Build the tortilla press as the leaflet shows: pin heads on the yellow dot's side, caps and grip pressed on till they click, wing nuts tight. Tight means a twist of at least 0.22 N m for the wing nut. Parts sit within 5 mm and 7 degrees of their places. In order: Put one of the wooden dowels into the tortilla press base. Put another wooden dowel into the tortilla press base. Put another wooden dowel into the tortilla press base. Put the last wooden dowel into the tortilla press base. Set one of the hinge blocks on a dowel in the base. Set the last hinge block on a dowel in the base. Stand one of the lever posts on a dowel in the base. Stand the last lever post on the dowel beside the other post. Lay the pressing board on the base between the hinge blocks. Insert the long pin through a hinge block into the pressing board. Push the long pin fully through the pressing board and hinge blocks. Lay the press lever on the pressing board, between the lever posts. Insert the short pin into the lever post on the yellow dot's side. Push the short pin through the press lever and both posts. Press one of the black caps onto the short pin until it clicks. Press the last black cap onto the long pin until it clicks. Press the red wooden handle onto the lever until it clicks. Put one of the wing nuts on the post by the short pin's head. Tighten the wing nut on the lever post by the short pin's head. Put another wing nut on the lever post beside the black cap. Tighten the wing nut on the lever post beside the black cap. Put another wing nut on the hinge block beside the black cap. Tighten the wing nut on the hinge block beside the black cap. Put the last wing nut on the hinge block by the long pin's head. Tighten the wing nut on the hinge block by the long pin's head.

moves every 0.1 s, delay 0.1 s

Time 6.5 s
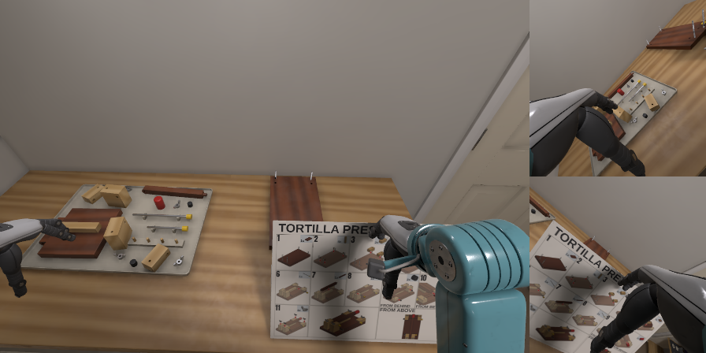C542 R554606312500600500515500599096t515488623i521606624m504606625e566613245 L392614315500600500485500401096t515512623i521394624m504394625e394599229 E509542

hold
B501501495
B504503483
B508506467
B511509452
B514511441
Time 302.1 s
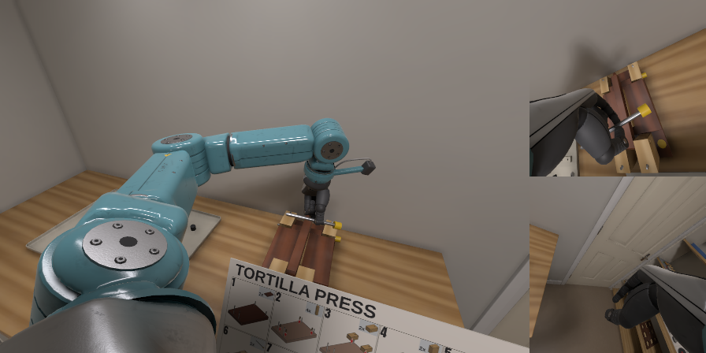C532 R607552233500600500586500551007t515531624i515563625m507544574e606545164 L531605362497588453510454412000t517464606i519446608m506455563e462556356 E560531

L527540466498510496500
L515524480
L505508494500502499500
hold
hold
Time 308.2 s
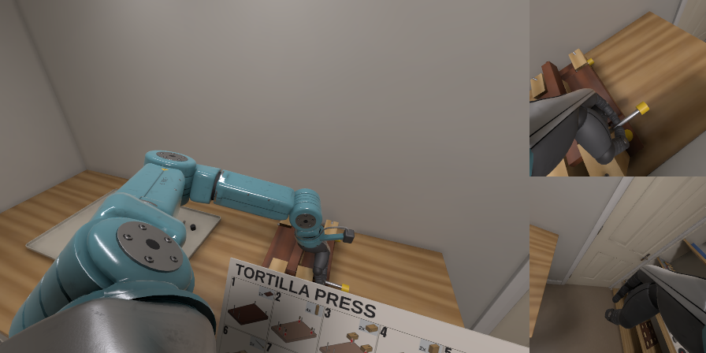C532 R607552233500600500586500551007t515531624i515563625m507544574e606545164 L535635346503583445467449421000t518464606i519446608m506455563e454563353 E560531

L516500495
L515500495
L514500494
L515500494
L515500494
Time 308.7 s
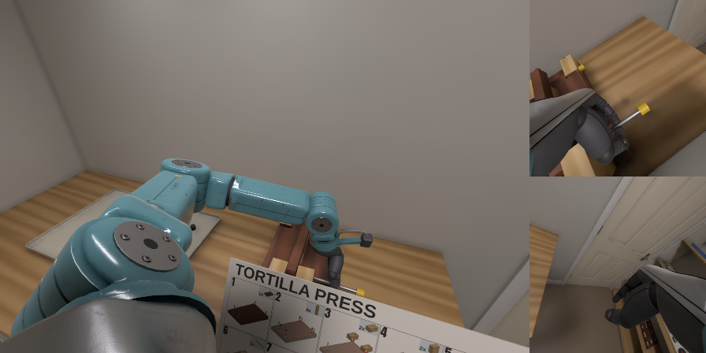C532 R607552233500600500586500551007t515531624i515563625m507544574e606545164 L543635343503583445467449421000t518464606i519446608m506455563e461567353 E560531

L514500495
L509499497
Li501505497
hold
hold
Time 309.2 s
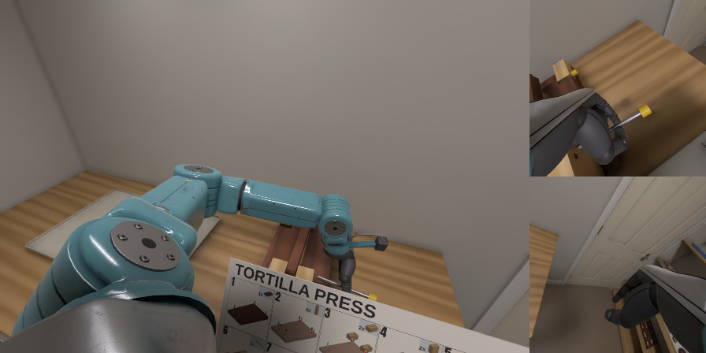C532 R607552233500600500586500551007t515531624i515563625m507544574e606545164 L548635341503583445467449421000t517464606i519446607m506455563e466569353 E560531

L500500500500495499500
L500500500500491498500e497498500
L500500500500492498500
hold
hold
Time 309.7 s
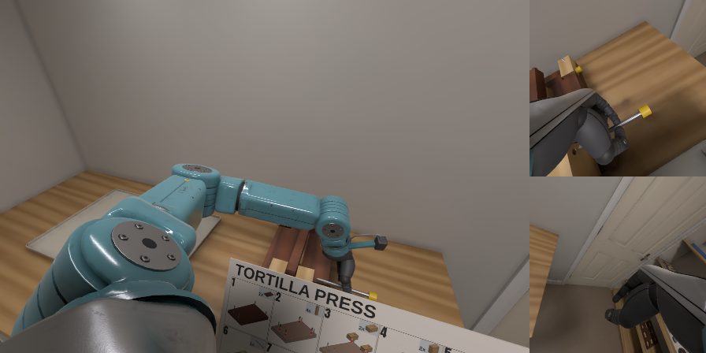C532 R607552233500600500586500551007t515531624i515563625m507544574e606545164 L549635341510583445473449418000t517464606i519446607m506455563e465569353 E560531

hold
hold
L499499501500499500500
L497499502
L496500502
L495500502
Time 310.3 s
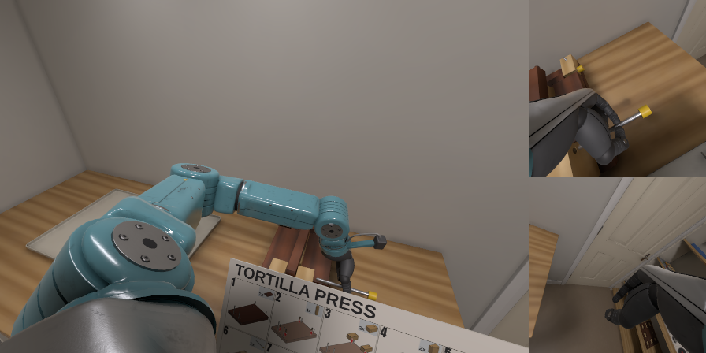C532 R607552233500600500586500551007t515531624i515563625m507544574e606545164 L548635342511583446474449418000t517464606i519446607m506455563e464569353 E560531

L494500502
L493500502
L494500502
L496500502
hold
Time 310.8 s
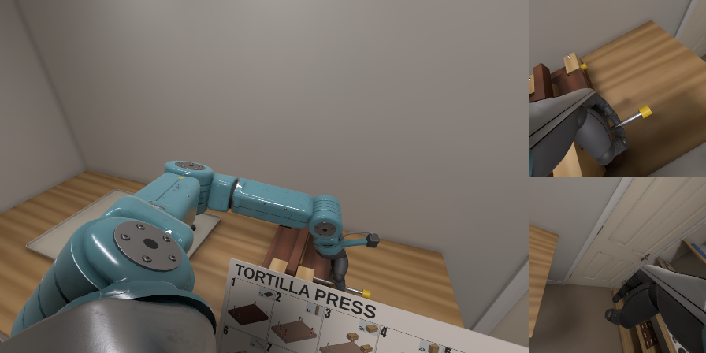C532 R607552233500600500586500551007t515531624i515563625m507544574e606545164 L545635343511583446474449418000t517464606i519446607m506455563e462567353 E560531

hold
hold
L494500502
L488500504
L485499505
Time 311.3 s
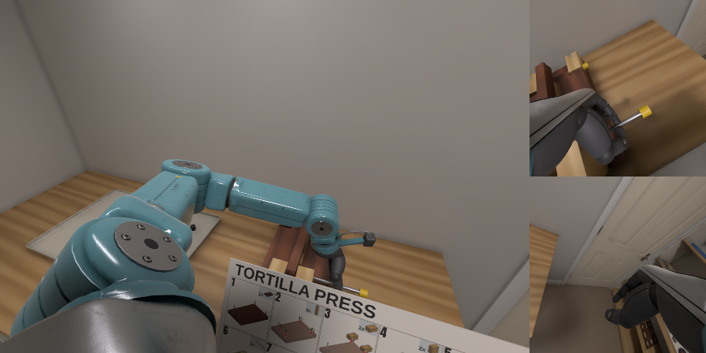C532 R607552233500600500586500551007t515531624i515563625m507544574e606545164 L543635343511583446474449418000t517464606i519446607m506455563e460567353 E560531

L487499505
L489500505
L491501503
L492500503
L492500503
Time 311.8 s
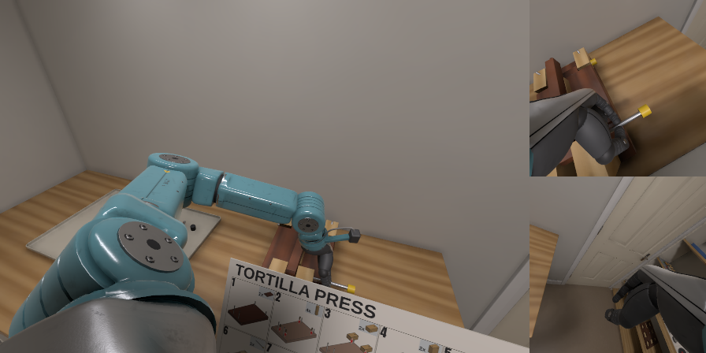C532 R607552233500600500586500551007t515531624i515563625m507544574e606545164 L537635346511583446474449418000t517464606i519446607m506455563e455563353 E560531

L492500503
L493500502
L494500502
L495500502
L496500502500500501500
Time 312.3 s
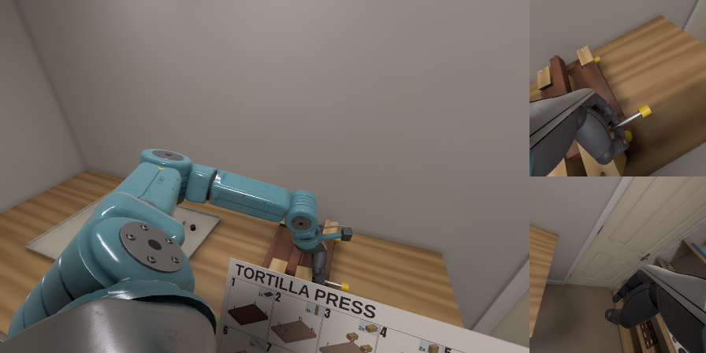C532 R607552233500600500586500551007t515531624i515563625m507544574e606545164 L534635347511583445474449418000t517464606i519446607m506455563e452561352 E560531

hold
Li501504498
hold
hold
L503500499
L509500497
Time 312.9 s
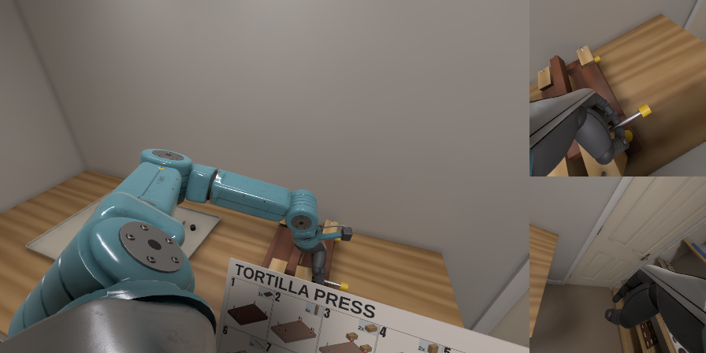C532 R607552233500600500586500551007t515531624i515563625m507544574e606545164 L534635347510583445474449418000t517464606i519446607m507455564e452561353 E560531

L514500495
L516500494
L516500494
L515500495
L515500495
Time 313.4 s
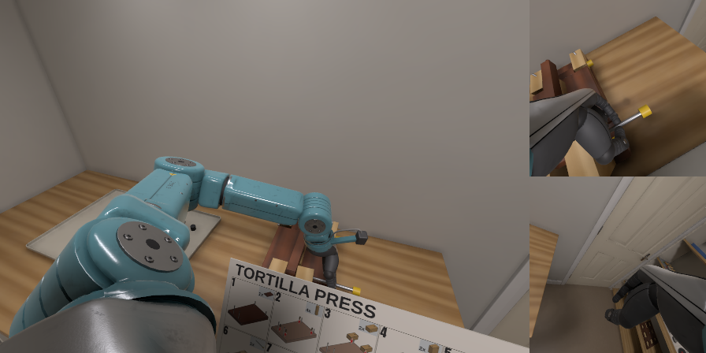C532 R607552233500600500586500551007t515531624i515563625m507544574e606545164 L541635344510583445475449418000t517464606i519446607m506455563e457565353 E560531

L515500495
L515499494
L514499495
L509500497
hold
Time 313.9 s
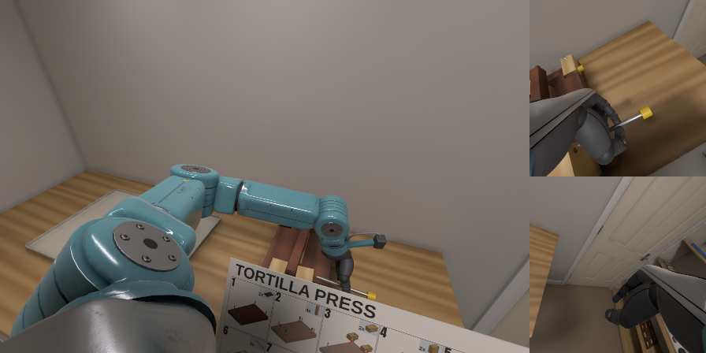C532 R607552233500600500586500551007t515531624i515563625m507544574e606545164 L549635342510583445475449418000t517464606i519446607m506455563e464569352 E560531

hold
hold
L499500500500498499500
L498500500499497499500
L496500501e496495501
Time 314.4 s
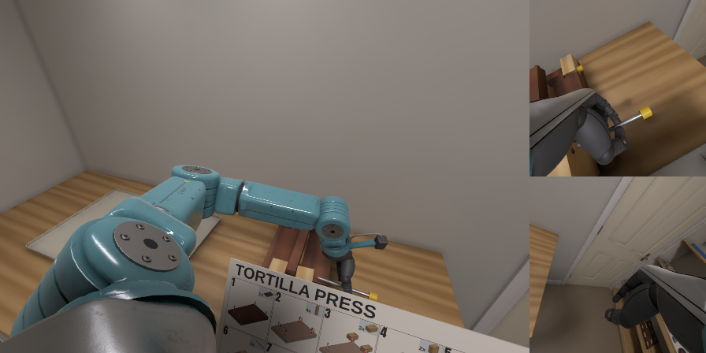C532 R607552233500600500586500551007t515531624i515563625m507544574e606545164 L549635341511583446476449417000t517464606i519446607m506455563e465570352 E560531

L495499502500499499500
L494499502t501496498
L494500502
L494500502
L494500502
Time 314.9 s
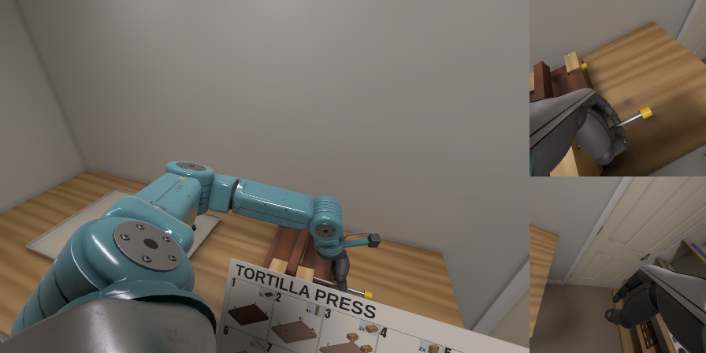C532 R607552233500600500586500551007t515531624i515563625m507544574e606545164 L546635342513583445476449417000t518464606i519446607m506455563e462568353 E560531

L496500501
hold
hold
L494500503
L487500505
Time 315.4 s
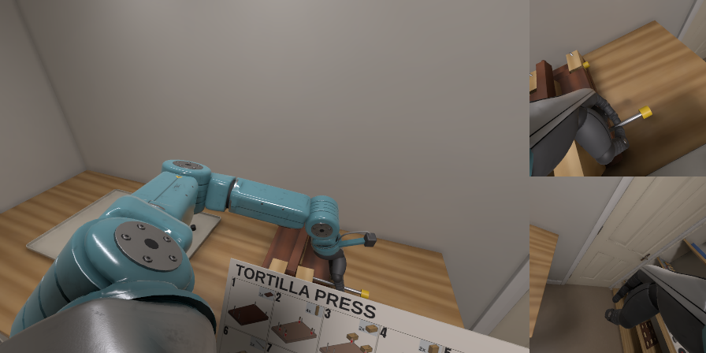C532 R607552233500600500586500551007t515531624i515563625m507544574e606545164 L545635343513583445476449417000t518464606i519446607m506455563e461567353 E560531

L485500506
L487500505
L489500504
L490500504
L490500503
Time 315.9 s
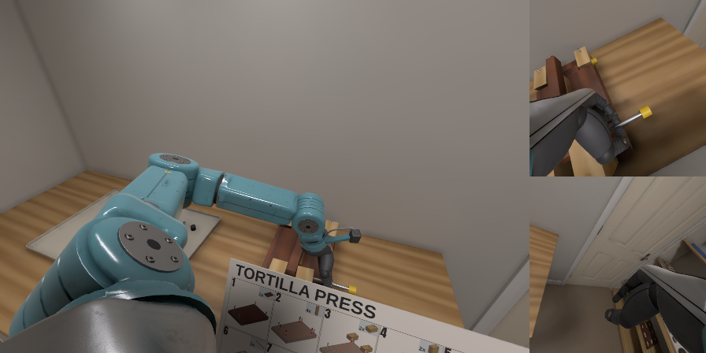C532 R607552233500600500586500551007t515531624i515563625m507544574e606545164 L538635345513583445476449417000t518464606i519446607m506455563e455564353 E560531

L491500503
L494500502
hold
hold
hold
Lt500498499i500502499
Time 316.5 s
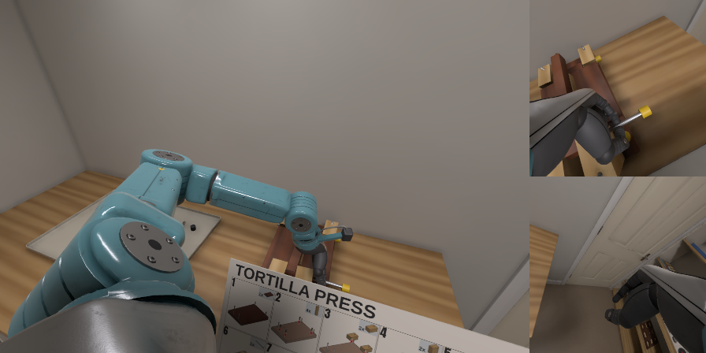C532 R607552233500600500586500551007t515531624i515563625m507544574e606545164 L535635346513583445476449417000t518464606i519446607m506455563e452562352 E560531

Lt499500500i500501500
Lt500501500i500499500
Lt500502500i500498500
Lt500503500i500498499
Lt500503500i500497500
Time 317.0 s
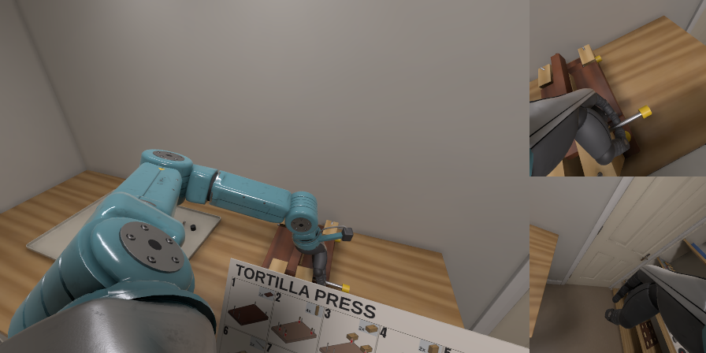C532 R607552233500600500586500551007t515531624i515563625m507544574e606545164 L535635346513583445476449417002t518466606i519444608m506455563e452562352 E560531

Lt500503500i499494500m500500502
Lt500501500m500501508
Lm500500508
Lm500500506
L500493500m500500507
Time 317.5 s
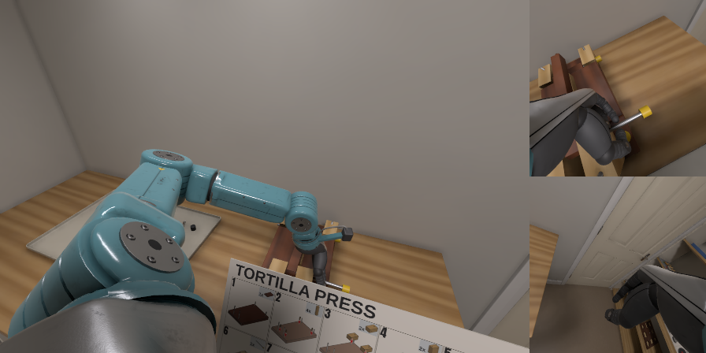C532 R607552233500600500586500551007t515531624i515563625m507544574e606545164 L535635346513583445476449417007t517469606i518438608m506456571e452562352 E560531

L500482500m499499507
L500473500500500500500m499499506
L500472500m499500500
L500478500m500500498
L500490500
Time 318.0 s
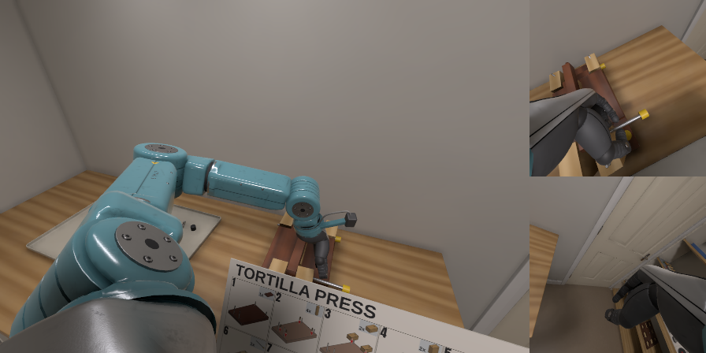C532 R607552233500600500586500551007t515531624i515563625m507544574e606545164 L535625347513583446477449417007t517469606i518437608m506456577e450558353 E560531

Lm501501498
hold
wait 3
Lt501503505i499495506
Lt500514514i497483515
Lt501530517i497467516
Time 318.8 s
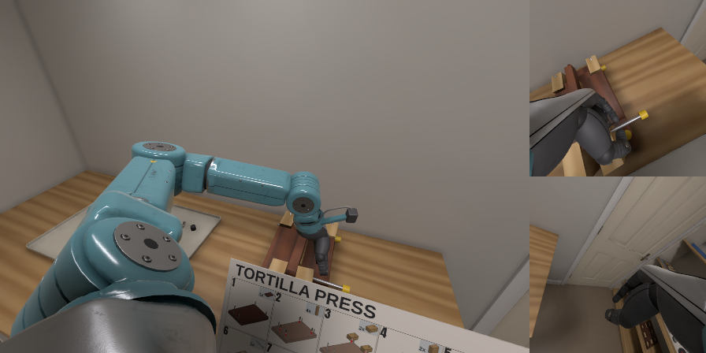C532 R607552233500600500586500551007t515531624i515563625m507544574e606545164 L535623347513583445476449417008t518470607i518436610m507457575e450557353 E560531

Lt499534512i499465508
Lt499527503
Lt497513499i501491498
Lt498507498
hold
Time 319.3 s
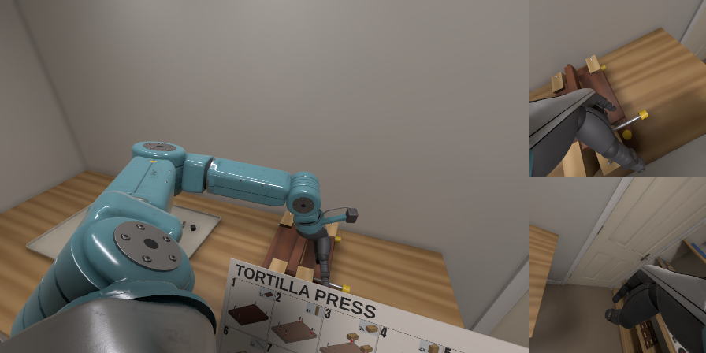C532 R607552233500600500586500551007t515531624i515563625m507544574e606545164 L535623347513583445476449417068t517509624i515396624m507457575e450557353 E560531

hold
hold
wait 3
L502494498506497507500t500490501i500504500
L505490496512493515500t500485501i500509500
L513489493517489522500t500484501i500509500
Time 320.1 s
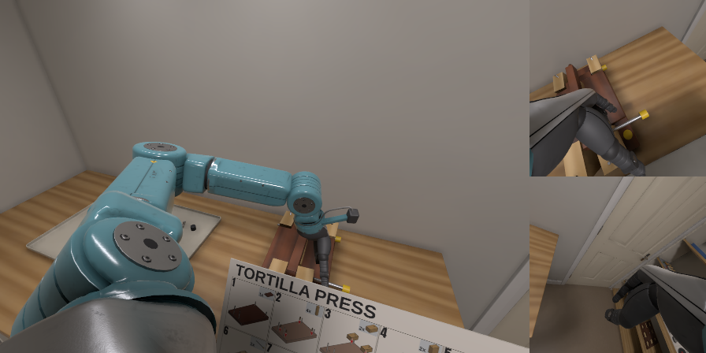C532 R607552233500600500586500551007t515531624i515563625m507544574e606545164 L535623346511585448479451416066t515510623i516401626m507457575e452558353 E560531

L519491491519487527500t500486501i500506499e575521501
L520493491518488526500t500486500i500508499e578511497
L518496492515491523500t500488500i500510500e568500493
L515500492513492521500t500490500i500511500e563484491
L515501492512492521500t500491500i500512500e564469487
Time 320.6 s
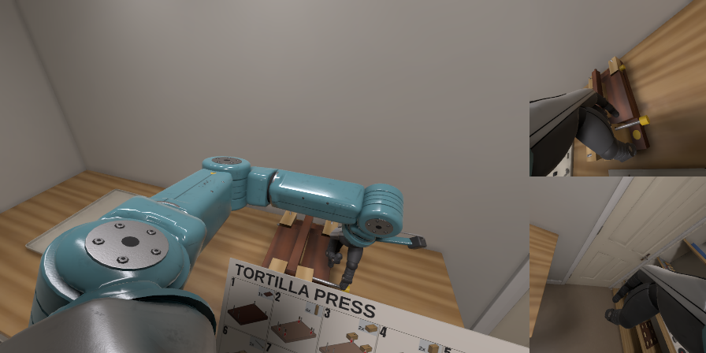C532 R607552233500600500586500550007t515531624i515563625m507544574e606545164 L541619343480594473513475404035t515486624i516416625m507457575e484565353 E560531

L516502493512491522500t500492500i500512500e566465479
L521506492509492518500t500491500i500512500e561474472
L527514489506495511500t500491500e552488468
L524521490t500497500i500506500e538499472
L514525494501500501500t500496500i500504500e522504481
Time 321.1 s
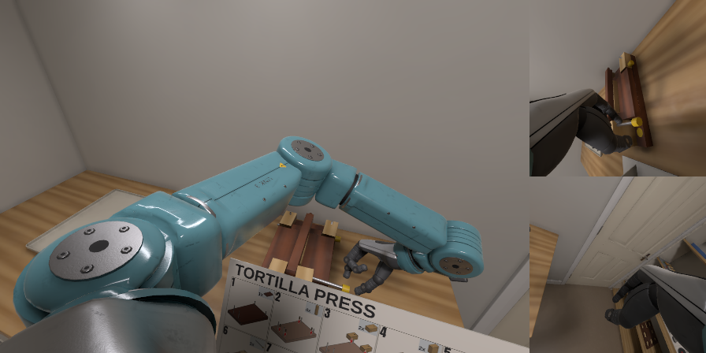C532 R607552233500600500586500551007t515531624i515563625m507544574e606545164 L551622339453587484530499405013t515473625i516433626m507457574e516552341 E560531

L504521498t500497499i500505499m500500499e510504490
L500511500t500498500i500502500m500499500
Lt500499500
hold
hold
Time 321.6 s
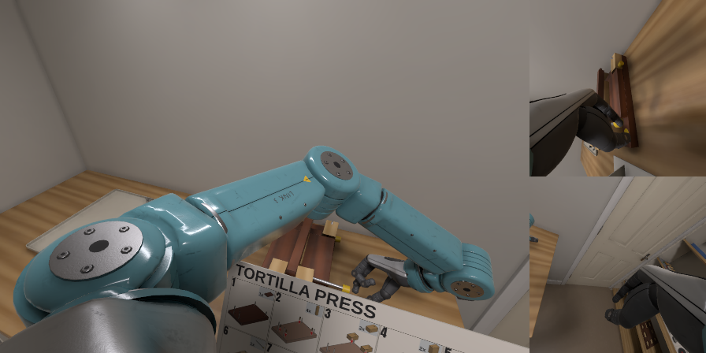C532 R607552233500600500586500551007t515531624i515563625m507544574e606545164 L554630338452587485530500405007t515469624i516438626m507456574e522554336 E560531

L497500501
L494501503
L492501503
L491500504
L487500505
L483500506i499499500
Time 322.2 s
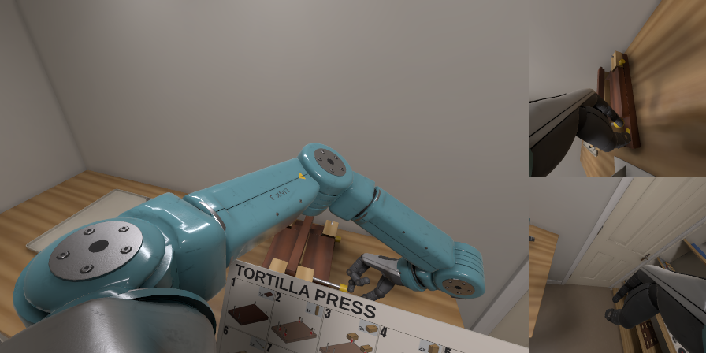C532 R607552233500600500586500551007t515531624i515563625m507544574e606545164 L551630339452587485530500405007t516469625i516439626m507456574e520554338 E560531

L481500507i499499499
L481500507
L481500507
L482500507
L486500506i500498501
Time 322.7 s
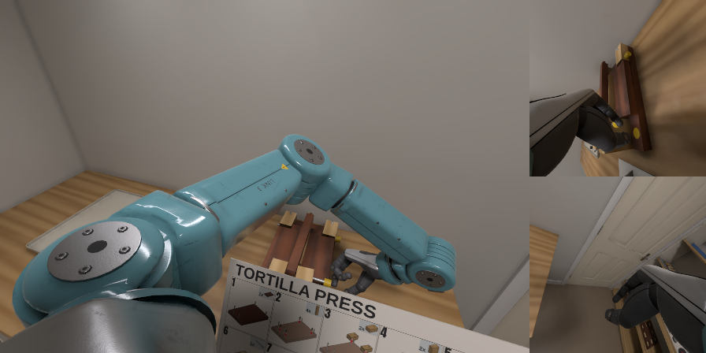C532 R607552233500600500586500551007t515531624i515563625m507544574e606545164 L542630342453587485530500405007t515469625i515439625m507456575e512552344 E560531

L490501504
L493500503
L494500502
L496500501i499499500
hold
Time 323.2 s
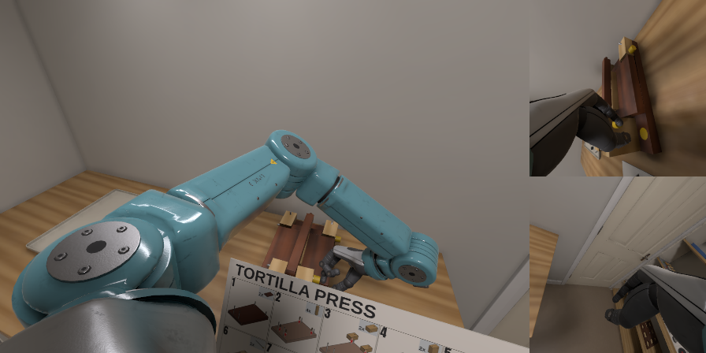C532 R607552233500600500586500551007t515531624i515563625m507544574e606545164 L537630344453587485530500405008t515469625i516437625m507456575e507552347 E560531

hold
L504490498
L508479499499500499500e502486500
L504471509498502496500
L494469523497504493500i500501500
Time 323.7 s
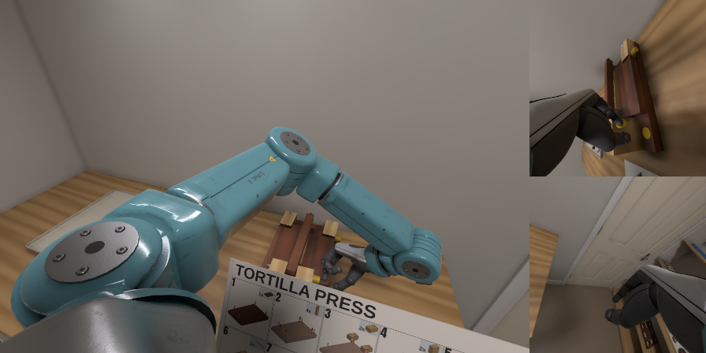C532 R607552233500600500586500551007t515531624i515563625m507544574e606545164 L538626344453587485530500405008t515469625i515437625m507456575e508549347 E560531

L482476539496505491500
L472486551496505490500
L467494556496505491500
L465499556495505491500e439497509
L465502556495506490500e441498504
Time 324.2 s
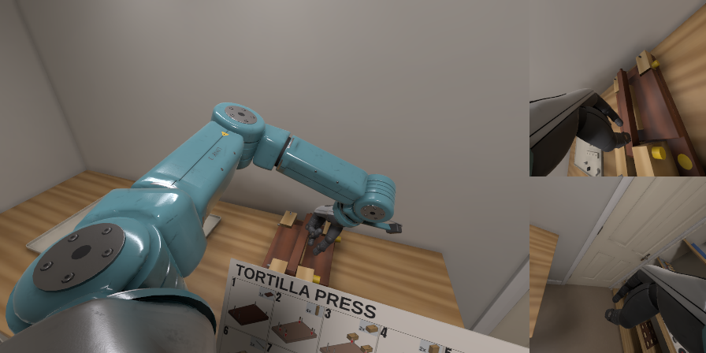C532 R607552233500600500586500551007t515531624i515563625m507544574e606545164 L529616364465592482521489403007t515469625i515438625m507456575e483542356 E560531

L465503555496506490500
L466504554496505491500
L468503552495505491500
L472502545496504492500
L478500536497504493500
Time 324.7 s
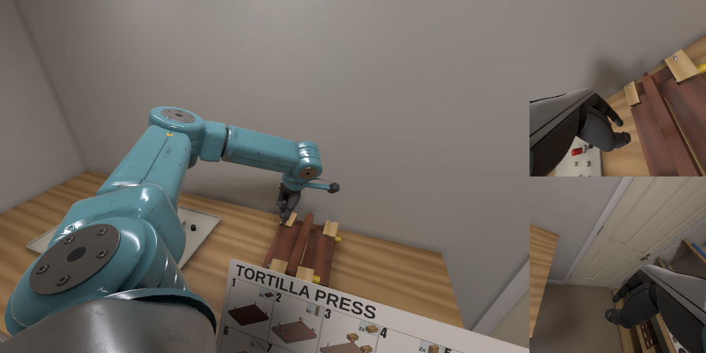C532 R607553233500600500586500551007t515531624i515563625m507544574e606546164 L511618393479595476509477403007t515469625i515438625m507456575e458544356 E560531

L488500520
L496500507
hold
L500500500
hold
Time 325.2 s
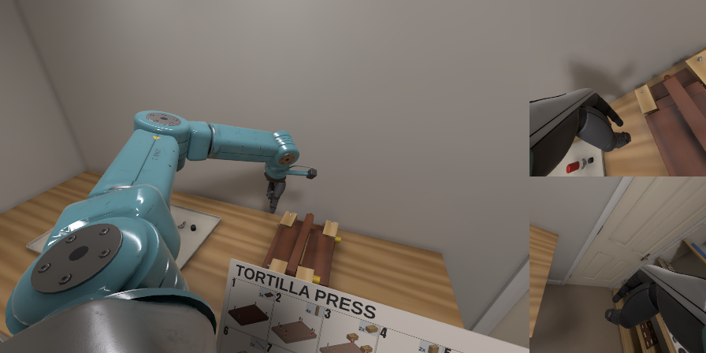C532 R607553233500600500586500551007t515531624i515563625m507544574e606546164 L505618402484595474504474404007t515469625i515438625m507456575e453544355 E560531

hold
Le500505500
Le498510499
hold
Le498507499
Le497510498
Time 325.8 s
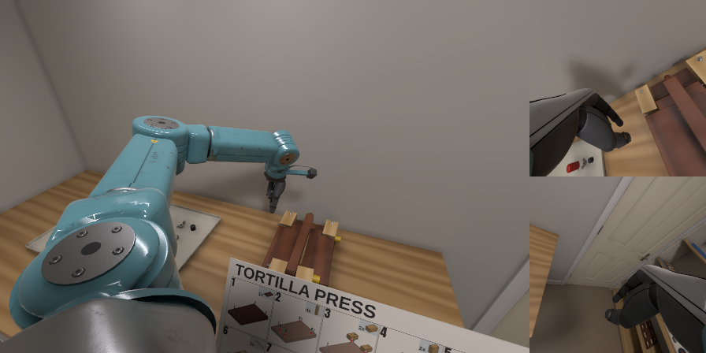C532 R607552233500600500586500551007t515531624i515563625m507544574e606545164 L505618402484595474505474404007t515469624i515438625m507456575e453547354 E560531

hold
Le499509499
L501500500
Le499510499
Le500512499
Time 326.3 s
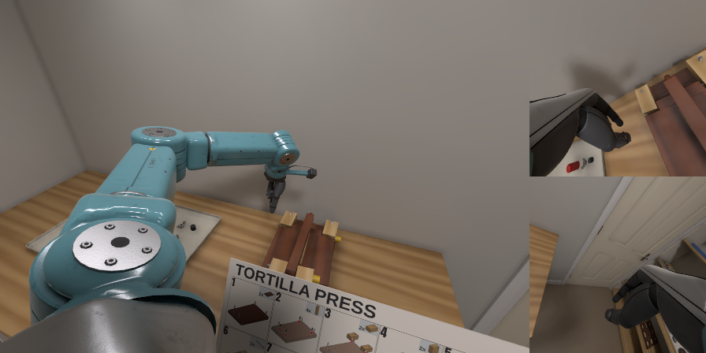C532 R607552233500600500586500551007t515531624i515563625m507544574e606545164 L505618402484595474505474404007t515469625i515438625m507456575e452551354 E560531

hold
Le499510498
Le499512498
Le500514498
Le502516498
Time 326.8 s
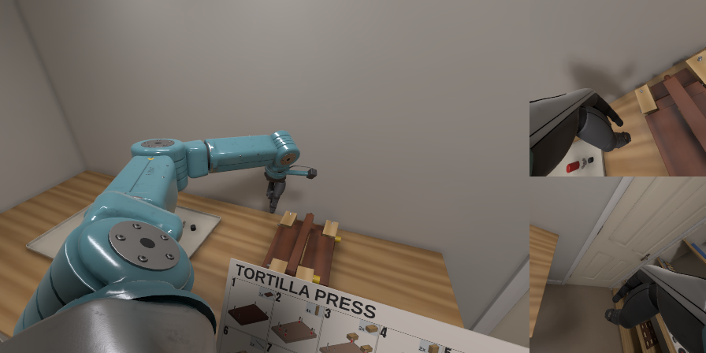C532 R607552233500600500586500551007t515531624i515563625m507544574e606545164 L505618402484595474504474404007t515469625i515438625m507456575e451557353 E560531

Le501516497
Le501517496
Le503519496
Le505522495
Le507524494
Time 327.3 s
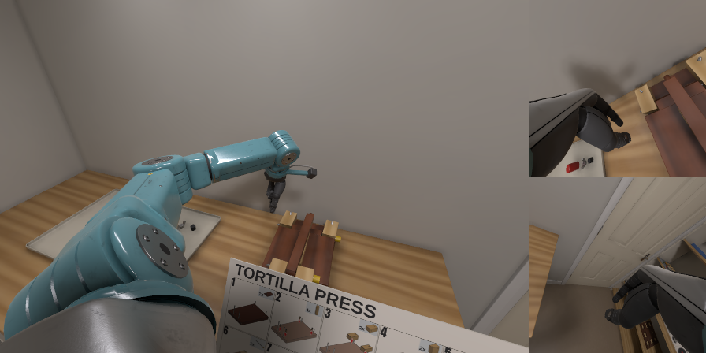C532 R607552233500600500586500551007t515531624i515563625m507544574e606545164 L505617402484595474504474404007t515469624i515438625m507456575e452565352 E560531

Le509525493
Le509522493
hold
hold
hold
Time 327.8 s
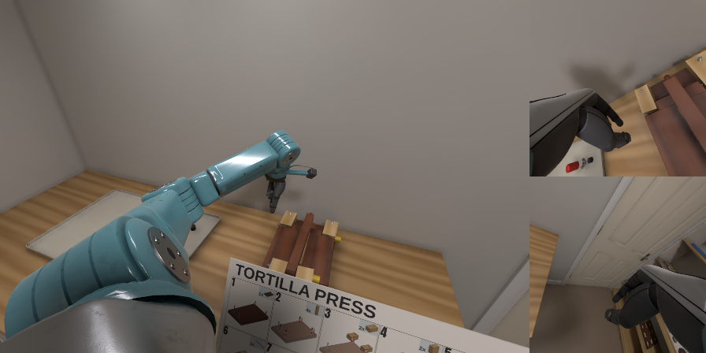C532 R607552233500600500586500551007t515531624i515563625m507544574e606545164 L505618402484595473504474404007t515469625i515438625m507456575e455576348 E560531

L490496502t500502500i500498500
L477494504t500507500i500493500
L462498507e471490496
L452505509t500504500
L444511511500500501500
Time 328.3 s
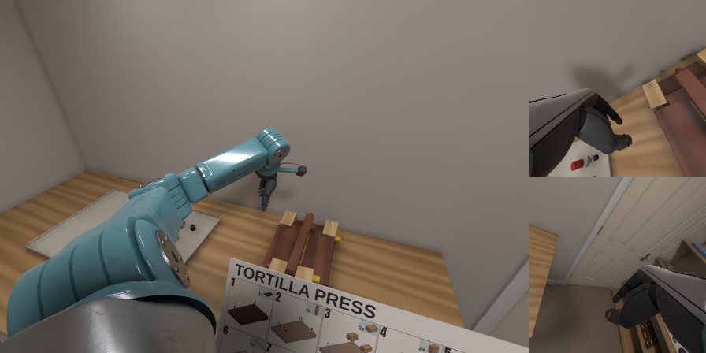C532 R607552233500600500586500551007t515531624i515563625m507544574e606545164 L497616404484595474504474403015t515474625i515433625m507456575e448573348 E560531

L440515512502499502500
L437519511505498506500
L437521511509497510500
L438522510510497513500
L441525510510497513500
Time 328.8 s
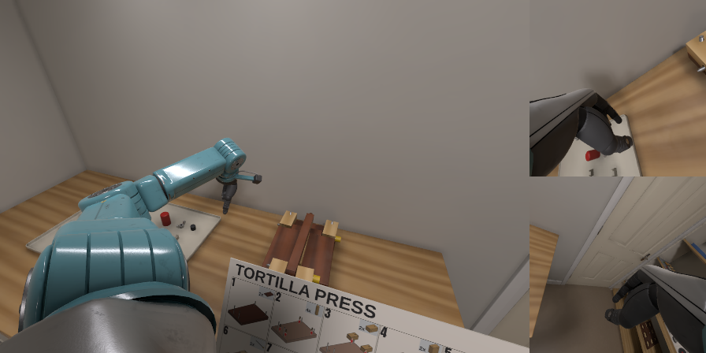C532 R607552233500600500586500551007t515531624i515563625m507544574e606545164 L465624410478595480508481402017t515476625i515431625m507456575e431573339 E560531

L448527509510497512500
L458529507509497511500
L475529504506498508500
L489526501503499505500
L497516500
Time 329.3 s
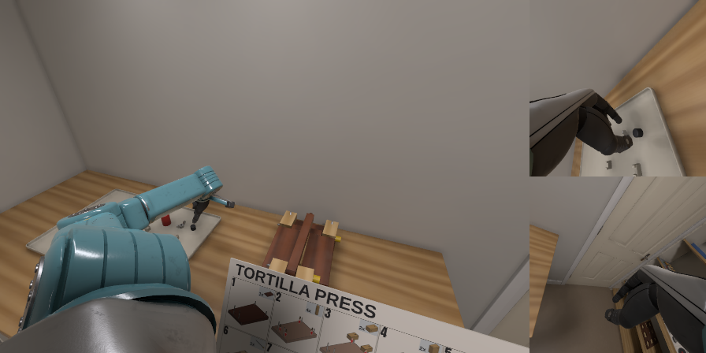C532 R607552233500600500586500551007t515531624i515563625m507544574e606545164 L441638414461592492515498401017t515476625i515431625m507456575e426579332 E560531

L500506500501500501500
hold
hold
hold
L498506500
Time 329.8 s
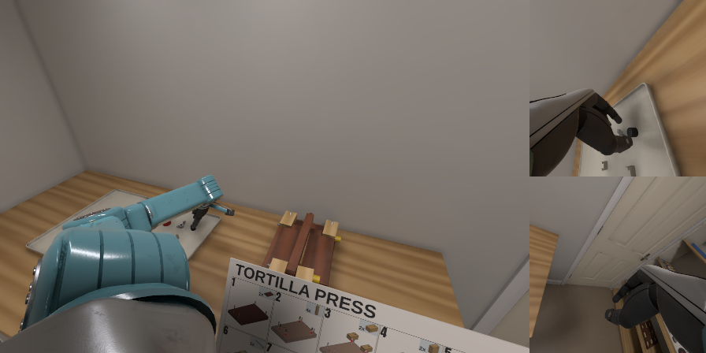C532 R607552233500600500586500551007t515531624i515563625m507544574e606545164 L440642414458591493516500401017t515476625i515431625m507456575e427580332 E560531

L497511501
L496513501
L496511500
L496508499
L497504500t500496500i500503500
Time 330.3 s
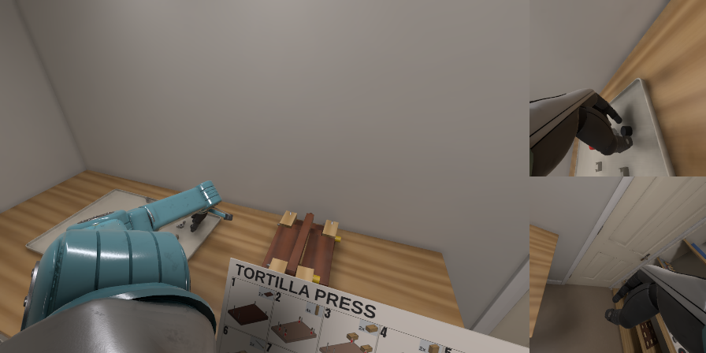C532 R607552233500600500586500551007t515531624i515563625m507544574e606545164 L438647414458591493516500401017t515476625i515431625m507456575e428582332 E560531

L499502500t500494500i500505500
L500501500t500494500i500505500
Lt500495500i500505500
Lt500496500i500505500
Lt499495500i500505500
